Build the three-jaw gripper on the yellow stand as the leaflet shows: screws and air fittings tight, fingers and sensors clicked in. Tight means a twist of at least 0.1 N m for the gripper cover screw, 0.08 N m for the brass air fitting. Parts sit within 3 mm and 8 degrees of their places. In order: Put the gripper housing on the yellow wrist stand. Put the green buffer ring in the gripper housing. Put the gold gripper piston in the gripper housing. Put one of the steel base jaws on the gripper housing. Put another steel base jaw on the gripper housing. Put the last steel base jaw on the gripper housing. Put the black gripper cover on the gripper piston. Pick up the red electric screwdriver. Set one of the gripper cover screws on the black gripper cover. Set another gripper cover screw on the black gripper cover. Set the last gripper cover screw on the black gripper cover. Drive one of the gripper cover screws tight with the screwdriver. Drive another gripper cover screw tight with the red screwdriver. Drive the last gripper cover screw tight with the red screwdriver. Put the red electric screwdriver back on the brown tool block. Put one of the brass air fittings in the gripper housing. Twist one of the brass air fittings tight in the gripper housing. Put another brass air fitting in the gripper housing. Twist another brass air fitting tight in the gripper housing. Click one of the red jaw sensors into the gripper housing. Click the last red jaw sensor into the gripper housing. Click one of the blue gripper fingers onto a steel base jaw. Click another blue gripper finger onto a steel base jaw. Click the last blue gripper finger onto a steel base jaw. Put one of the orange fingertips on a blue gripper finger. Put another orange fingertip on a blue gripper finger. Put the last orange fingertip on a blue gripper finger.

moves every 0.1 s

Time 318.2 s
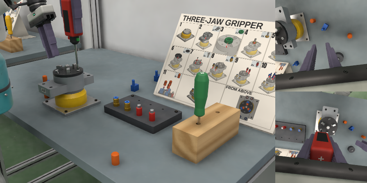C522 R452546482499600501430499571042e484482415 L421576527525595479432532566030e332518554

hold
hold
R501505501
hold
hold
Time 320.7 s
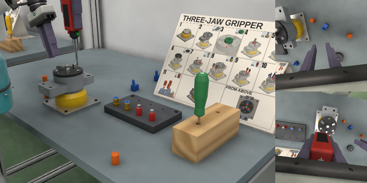C522 R452542483499600501430498571042e483480415 L422576527525595479432532566030e332518554

R488493511
R487497512
R487499513
R487500513
R487501513
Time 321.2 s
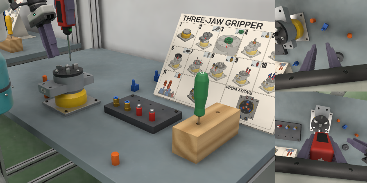C522 R445541490499600501430499571042e477480423 L422576527525595479432532566030e332518554

R487502512
R492504508
R497506504e498500502
R499504500
R500501499
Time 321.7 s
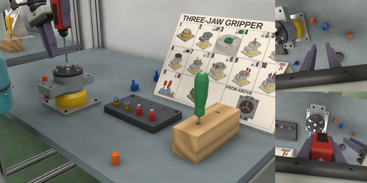C522 R442543493499600501430498571042e474480427 L422576527525595479432532566030e332518554

R500499500
hold
hold
R500500499
hold
R500501499
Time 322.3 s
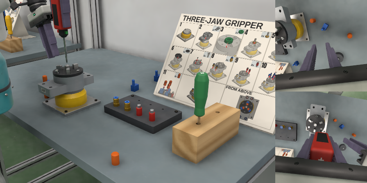C522 R442544493499600501430498571042e475481426 L421576527525595479432532566030e332518554

R500502499
hold
R500500499
hold
R499500500
hold
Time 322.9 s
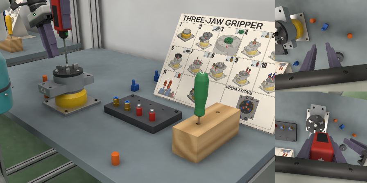C522 R442544493499600501430498571042e475481426 L421576527525595479432532566030e332518554

hold
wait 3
R500500500
R500501500
R500501500
R499500500
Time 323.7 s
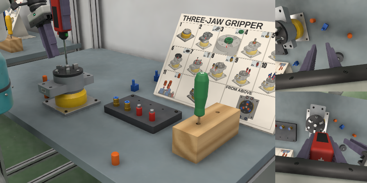C522 R441545493499600501430498571042e475481426 L422576527525595479432532566030e332518554

R499500500
hold
R500501499
hold
R500499500
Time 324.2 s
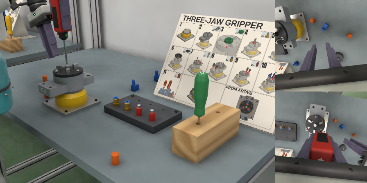C522 R441545493499600502430498571042e475481426 L422576527525595479432532566030e332518554

hold
hold
hold
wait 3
R500502499
R500504499
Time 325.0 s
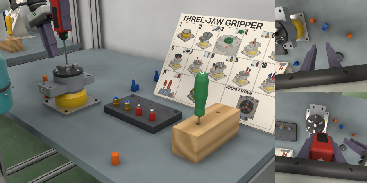C522 R441545493499600502430498571042e475481426 L421576527525595479432532566030e332518554

R499507499
hold
hold
R500506500
hold
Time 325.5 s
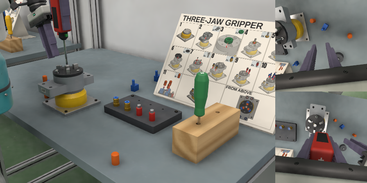C522 R441546493499600502430498571042e475481426 L421576527525595479432532566030e332518554

hold
hold
hold
hold
hold
